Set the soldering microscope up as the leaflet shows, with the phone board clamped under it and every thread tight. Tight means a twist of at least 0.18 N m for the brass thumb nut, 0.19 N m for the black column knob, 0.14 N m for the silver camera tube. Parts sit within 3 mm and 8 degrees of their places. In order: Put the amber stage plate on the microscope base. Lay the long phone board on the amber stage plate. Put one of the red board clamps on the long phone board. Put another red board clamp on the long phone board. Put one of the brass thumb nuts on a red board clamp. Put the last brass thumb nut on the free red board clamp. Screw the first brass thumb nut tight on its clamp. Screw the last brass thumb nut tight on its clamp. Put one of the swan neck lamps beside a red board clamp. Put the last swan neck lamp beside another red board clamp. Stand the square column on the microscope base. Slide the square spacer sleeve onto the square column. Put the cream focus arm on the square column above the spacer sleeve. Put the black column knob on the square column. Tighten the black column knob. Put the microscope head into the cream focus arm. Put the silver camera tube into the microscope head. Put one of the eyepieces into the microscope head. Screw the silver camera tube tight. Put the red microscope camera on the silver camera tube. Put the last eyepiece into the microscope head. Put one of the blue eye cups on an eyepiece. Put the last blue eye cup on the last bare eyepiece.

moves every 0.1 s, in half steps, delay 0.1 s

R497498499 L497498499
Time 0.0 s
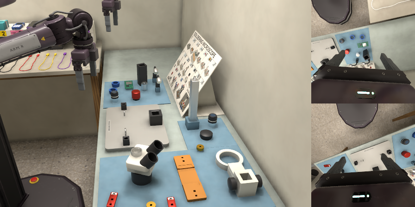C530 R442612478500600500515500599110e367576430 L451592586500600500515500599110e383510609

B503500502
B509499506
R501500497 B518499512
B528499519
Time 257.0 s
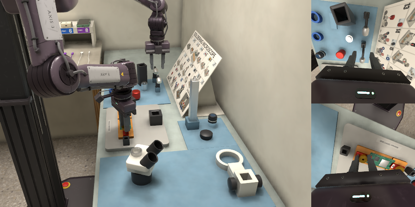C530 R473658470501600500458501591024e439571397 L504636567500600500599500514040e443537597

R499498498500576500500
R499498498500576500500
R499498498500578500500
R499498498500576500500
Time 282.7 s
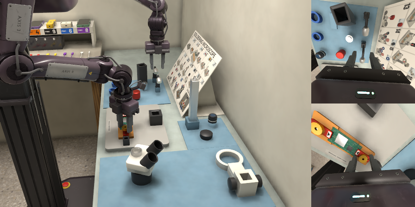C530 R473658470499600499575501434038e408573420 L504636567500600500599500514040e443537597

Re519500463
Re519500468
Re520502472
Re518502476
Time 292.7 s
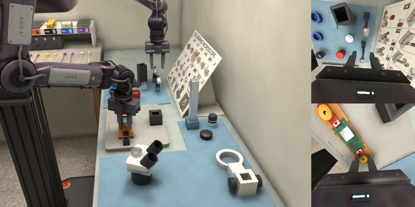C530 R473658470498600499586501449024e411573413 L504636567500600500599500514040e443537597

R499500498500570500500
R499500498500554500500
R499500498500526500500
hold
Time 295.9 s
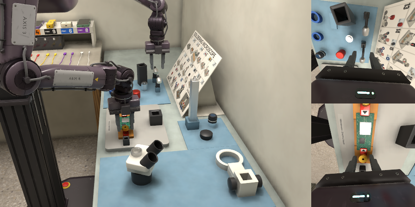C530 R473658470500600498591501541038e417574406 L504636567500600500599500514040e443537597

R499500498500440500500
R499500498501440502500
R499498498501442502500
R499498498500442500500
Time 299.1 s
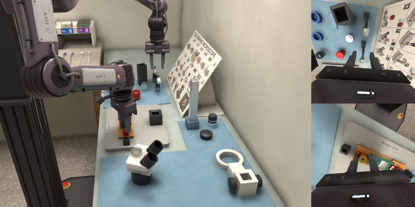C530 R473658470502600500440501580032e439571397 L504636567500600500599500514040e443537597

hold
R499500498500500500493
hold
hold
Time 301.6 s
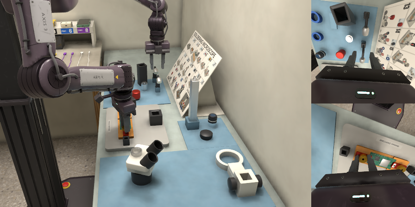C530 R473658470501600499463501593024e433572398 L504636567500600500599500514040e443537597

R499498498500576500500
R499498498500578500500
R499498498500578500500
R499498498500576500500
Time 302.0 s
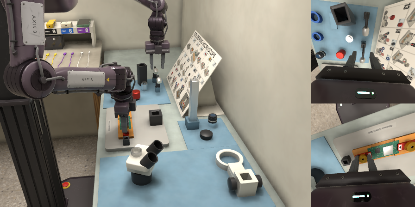C530 R473658470501600499522501598024e424573402 L504636567500600500599500514040e443537597

R499498498500576500500
R499498498500576500500
R499498498500576500500
R499498498500576500500
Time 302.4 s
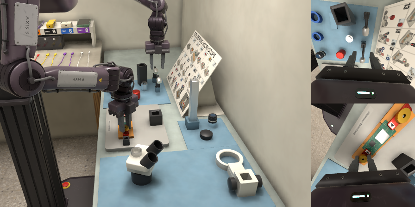C530 R473658470500600498573501569024e417573406 L504636567500600500599500514040e443537597

R499498498500576500500
R499498498500576500500
R499498498500576500500
R499498498500576500500
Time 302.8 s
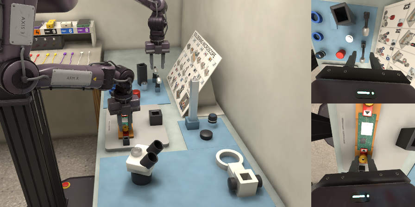C530 R473658470499600499600501508024e412574411 L504636567500600500599500514040e443537597

R499498498500576500500
R499498498500576500500
R499498498500576500500
R499498498500576500500
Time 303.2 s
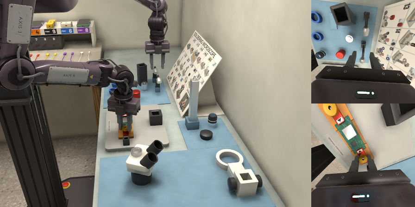C530 R473658470498600499587501451024e408573419 L504636567500600500599500514040e443537597

R499498498500576500500
R499500498500558500500
R499498498500526500500
R499498498500506500500
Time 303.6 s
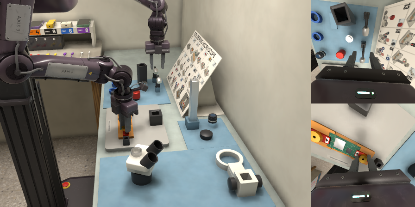C530 R473659470498600500560501420024e405572426 L504636567500600500599500514040e443537597

hold
hold
R499498498500500500514e494496538
Re488492558
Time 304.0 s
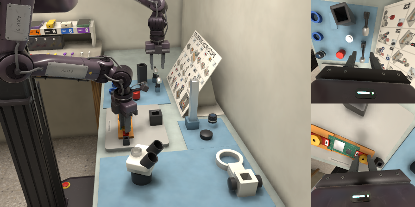C530 R473658470498600500559501419024e404572429 L504636567500600501599500514040e443537597

hold
hold
hold
hold
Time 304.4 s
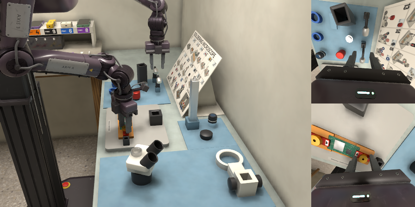C530 R473658470498600500559501419038e403571433 L504636567500600500599500514040e443537597

hold
hold
hold
R499500498
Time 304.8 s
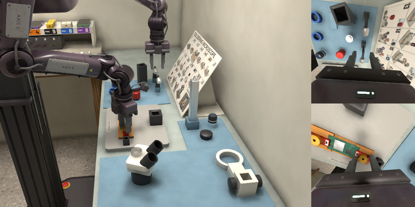C530 R473658470498600500559501419038e403571433 L504636567500600500599500514040e443537597

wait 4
R499500498500500500493
hold
hold
R499498498500500500504
hold
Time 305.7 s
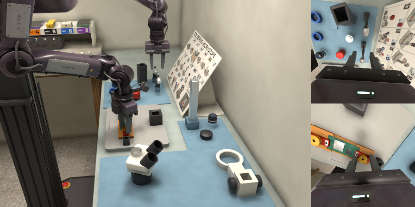C530 R473658470498600500559501419031e404571433 L504636567500600500599500514040e443537597

R499500498502498499493
hold
R496498498500500500500
R499498498
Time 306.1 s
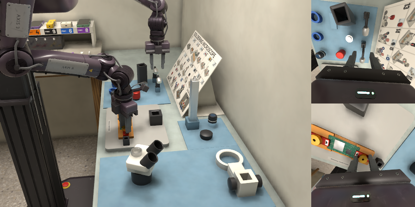C530 R473659470498600500560501420032e403571433 L504636567500600500599500514040e443537597

hold
R499500498500500500493
hold
hold
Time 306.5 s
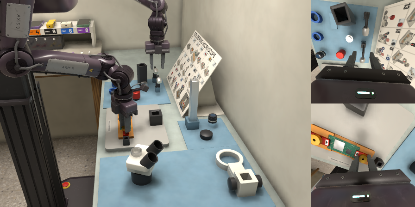C530 R473658470498600500559501420024e403571433 L504636567500600500599500514040e443537597

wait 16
R499500498500500500514
hold
hold
hold
hold
hold
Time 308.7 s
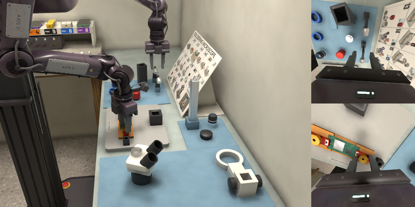C530 R473659470498600500559501420038e403571433 L504636567500600500599500514040e443537597

hold
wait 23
Re507504488
Re511508466
Re515508454
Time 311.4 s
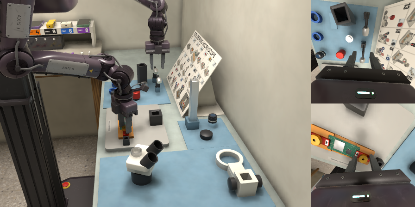C530 R473659470498600500560501420038e404572429 L504636567500600500599500514040e443537597

Re517506453
Re517506457
Re515504461
Re515502466
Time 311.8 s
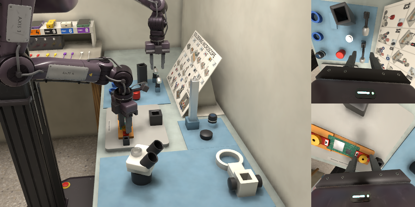C530 R473659470498600499560501420038e408573419 L504636567500600500599500514040e443537597

Re514502471
hold
hold
hold
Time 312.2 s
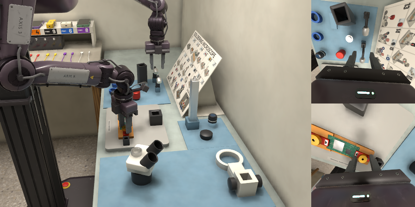C530 R473659470498600499559501420038e410574415 L504636567500600500599500514040e443537597

R497500499500498500500
R499500498500480500500
R499498498502456499500
R499498498503442501500
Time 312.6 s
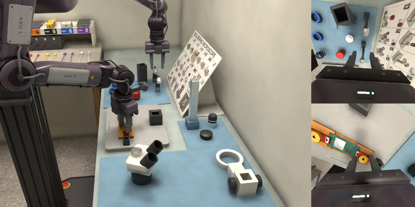C530 R473658470498600500576501435038e411574413 L504636567500600500599500514040e443537597

R498500497501440502500
R501500497502440499500
R501500497502440499500
R499498498502440499500
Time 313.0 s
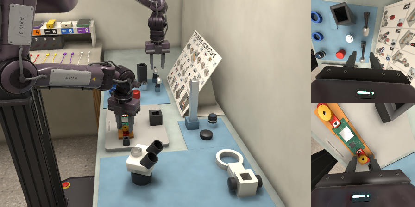C530 R473659470499600499597501477038e413574410 L504636567500600500599500514040e443537597

R498498497501440502500
R499500498501442502500
R499500498502442499500
R497500499502440499500
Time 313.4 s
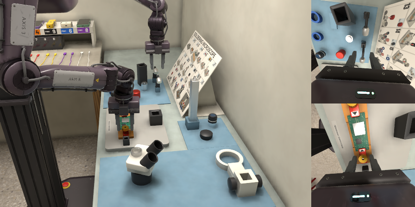C530 R473659470499600499597501523038e416574406 L504636567500600500599500514040e443537597

R497498499501440502500
R499498498501442502500
R499500498503442501500
R499500498502440499500
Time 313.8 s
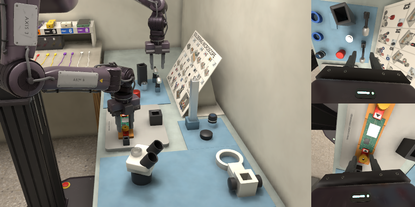C530 R473659470498600500580501560038e420574404 L504636567500600500599500514040e443537597

R499500498502440499500
R499500498501442502500
R499498498501442502500
R499498498500442500500
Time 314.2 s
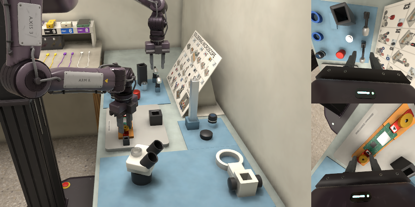C530 R473658470499600500540501592038e425574402 L504636567500600500599500514040e443537597

R499500498502442499500
R497500499503440501500
R499500498501440502500
R499500498500442500500
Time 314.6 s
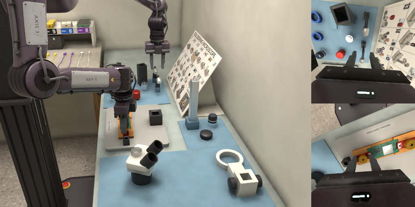C530 R473659470499600500494500600038e431573400 L504636567500600500599500514040e443537597

R497498499502442499500
R499498498503442501500
R499500498501440502500
R499500498500442500500
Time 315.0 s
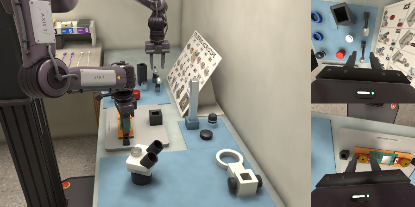C530 R473659470498600500455499589038e438572398 L504636567500600500599500514040e443537597

R499500498500462500500
hold
hold
R498498497
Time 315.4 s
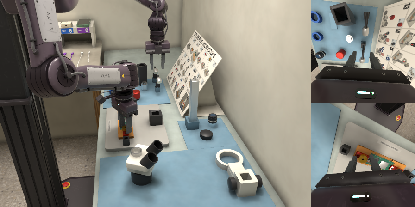C530 R473659470498600500441499580038e441572398 L504636567500600500599500514040e443537597

hold
hold
hold
R499500498502500499493
hold
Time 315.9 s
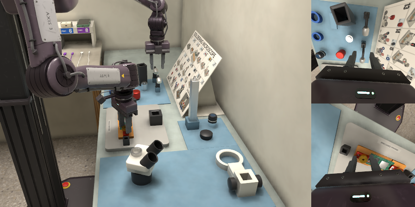C530 R473659470499600500441499581038e441571398 L504636567500600500599500514040e443537597

hold
R497498499500500500493
hold
R499500498500500500493
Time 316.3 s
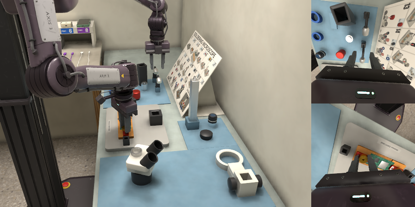C530 R473658470499600500441499580026e441571397 L504636567500600500599500514040e443537597

hold
R499500498
hold
R499500498500500500493
R499500498500500500504
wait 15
R499500498500504500500
R499500498500516500500
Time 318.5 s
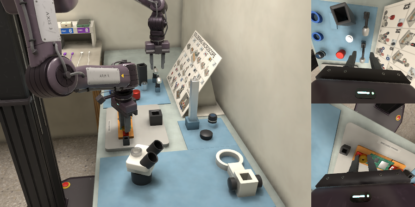C530 R473658470499600500443499582024e441571398 L504636567500600500599500514040e443537597

R499500498500526500500
R499500498500530500500
R499500498500530500500
R499500498500530500500
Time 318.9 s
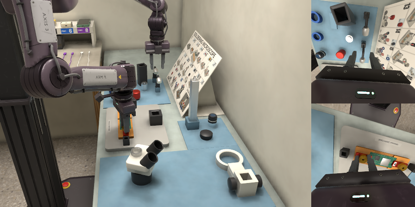C530 R473658470499600500463499593024e437572398 L504636567500600500599500514040e443537597

R499500498500530500500
R499500498500530500500
R499500498498530501500
R499500498498530501500
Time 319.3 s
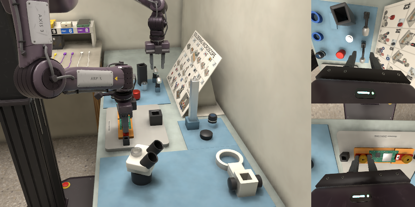C530 R473658470498600500486500599024e433573400 L504636567500600500599500514040e443537597

R499500498500530500500
R499500498499530498500
R499500498499530498500
R499500498500530500500
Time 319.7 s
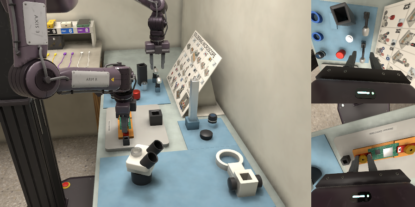C530 R473658470499600500506500600024e429573400 L504636567500600500599500514040e443537597

R499500498500530500500
R499500498500530500500
R499500498500530500500
R499500498500530500500
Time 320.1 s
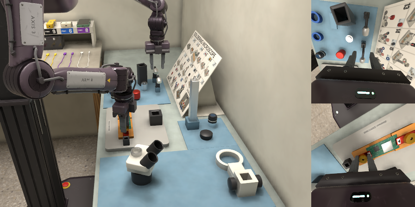C530 R473658470499600500532500595024e425573402 L504636567500600500599500514040e443537597

R499500498498524501500
R499500498498512501500
hold
hold
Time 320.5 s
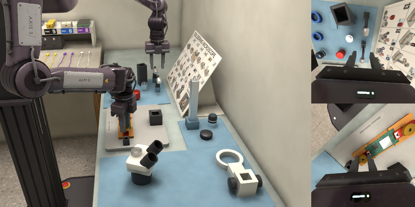C530 R473658470498600500540501592024e424574403 L504636567500600500599500514040e443537597

R499500498500512500500
R499500498499542498500
R499500498499566498500
R499500498498574501500
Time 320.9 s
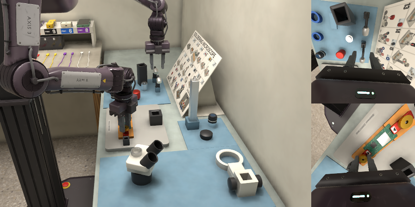C530 R473658470499600500564501576024e420574404 L504636567500600500599500514040e443537597

R499500498498574501500
R499500498498574501500
R501500497500574500500
R501500497500574500500
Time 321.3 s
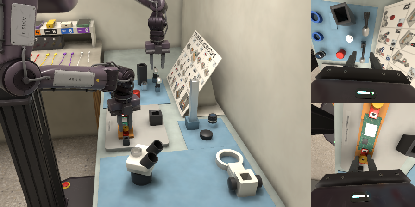C530 R473659471498600500596501529024e415574408 L504636567500600500599500514040e443537597

R501500497497574499500
R501500497497574499500
R501500497498576501500
R499500498500576500500
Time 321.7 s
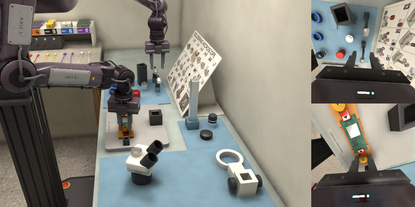C530 R473659471498600500596502471024e411574414 L504636567500600500599500514040e443537597

R499500498500562500500
R498498497500532500500
hold
hold
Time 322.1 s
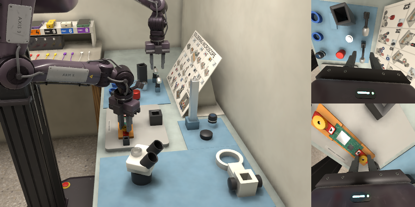C530 R473659470498600500583501444024e408573417 L504636567500600500599500514040e443537597

R499500498500500500515
R499500498500500500514
hold
hold
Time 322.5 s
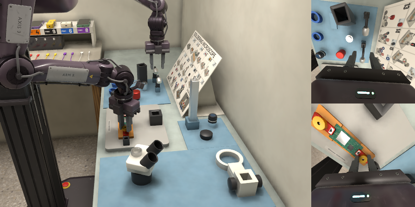C530 R473659470498600500583501444038e408573417 L504636567500600500599500514040e443537597

R499498498
hold
hold
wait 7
R499500498500490500500
